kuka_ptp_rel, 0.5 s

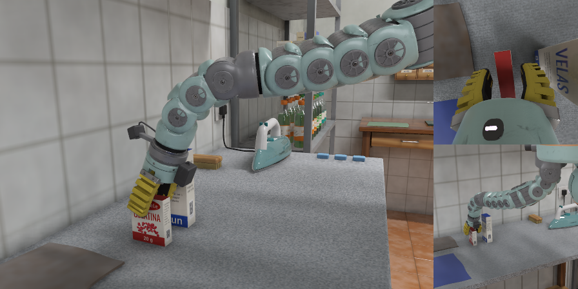R joints -7 21 19 4 7 -20 20, 725 -239 79, 27 -30 -91, -73 -68 0, 49. Torso joints 720. Camera 841 400 315, -36 -91 -20, -93 37 -2

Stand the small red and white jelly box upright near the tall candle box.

PTP_REL {A1 -10.62, A2 -4.28, A3 8.65, A4 8.11, A5 14.28, A6 -9.05, A7 8.22}
GRIP(47.1)
